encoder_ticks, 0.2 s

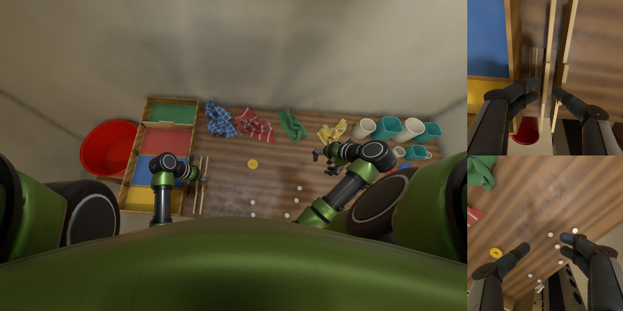R joints 44 -14 128 43 -108 107, 329 -361 216, 0 0 -100, -71 -71 0, 45, tips 0 -32 146, 12 30 147, -12 30 147. L joints 6 -26 118 40 -98 83, 289 172 99, 0 0 -100, -8 -100 0, 20, tips 0 19 145, 12 -18 147, -12 -17 147. Torso joints 762. Base. Head 0 69. Camera 87 0 942, 36 0 -93, 0 -100 0
2548,1892,3509,2533,819,3267,45,0,-32,146,12,30,147,-12,30,147,2117,1754,3386,2501,936,2992,20,0,19,145,12,-18,147,-12,-17,147,762,0,0,2048,2048,2831

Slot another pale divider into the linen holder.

2548,1892,3509,2533,819,3267,45,0,-32,146,12,30,147,-12,30,147,2115,1755,3384,2499,938,2995,20,0,20,146,12,-18,147,-12,-18,147,762,0,0,2048,2048,2830
